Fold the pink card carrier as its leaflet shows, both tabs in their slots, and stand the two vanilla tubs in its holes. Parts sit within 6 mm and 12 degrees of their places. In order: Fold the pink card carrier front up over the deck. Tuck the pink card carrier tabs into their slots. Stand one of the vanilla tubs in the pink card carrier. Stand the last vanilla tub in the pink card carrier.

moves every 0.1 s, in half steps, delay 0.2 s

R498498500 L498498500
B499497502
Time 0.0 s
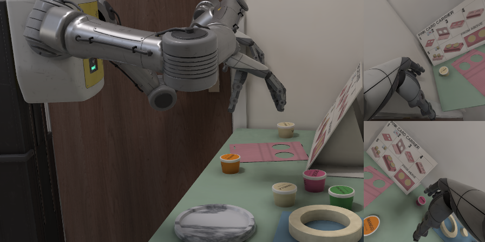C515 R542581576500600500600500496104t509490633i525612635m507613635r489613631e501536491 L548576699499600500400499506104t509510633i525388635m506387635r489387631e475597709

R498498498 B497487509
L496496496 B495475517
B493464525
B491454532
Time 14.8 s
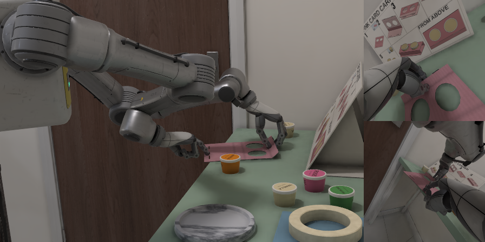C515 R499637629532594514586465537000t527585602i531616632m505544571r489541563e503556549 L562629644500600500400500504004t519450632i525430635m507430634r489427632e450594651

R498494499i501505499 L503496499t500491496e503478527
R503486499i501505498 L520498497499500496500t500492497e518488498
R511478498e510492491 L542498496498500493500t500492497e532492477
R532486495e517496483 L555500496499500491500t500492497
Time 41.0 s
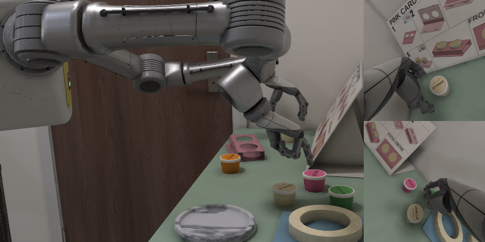C515 R554610543500600500600500506000t527585602i531618631m505544571r489541563e527518464 L581615670499600500400499495082t511498634i525400636m506400635r489399631e469570658

L497538490
L496524499
hold
hold
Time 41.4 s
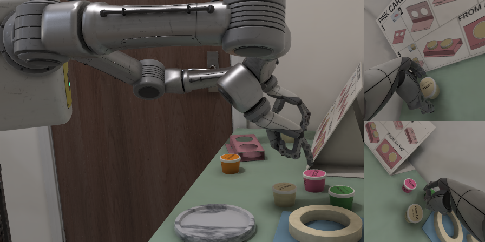C515 R554610543500600500600500506000t527585602i531618631m505544571r489541563e527518464 L581623665499600499400499495082t511498634i525400636m506400635r489399631e469574654

Li500501500m500502500r500501500
Lt501497500i500505500m500505500r500505500
L498498499t501494500i500508500m500509500r500508500
Lt502491500i500510500m500510500r500510500
Lt502490500i500510500m500511500r500511500
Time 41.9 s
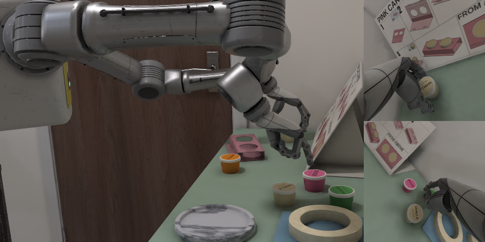C515 R554610543500600500600500506000t527585602i531618631m505544571r489541563e527518464 L581623665499600499400499495077t511497634i525403636m506403635r489402631e469575654

Lt502491500i500511500m500511500r500511500
Lt502491500i500505500m500505500r500505500
Lt500497500i500505500m500501500r500505500
Li500501500m500501500r500505500
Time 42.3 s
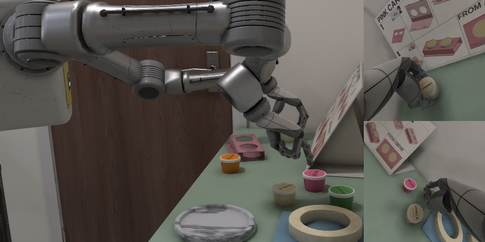C515 R554610543500600500600500506000t527585602i531618631m505544571r489541563e527518464 L581623665499600499400499495055t512486634i525415636m506416635r489416631e469575654

Lt500493499i500505499m500503499
Lt501487498i500508499m500505499
Lt501486498
Lt501485498i499510499m500507499r500502500
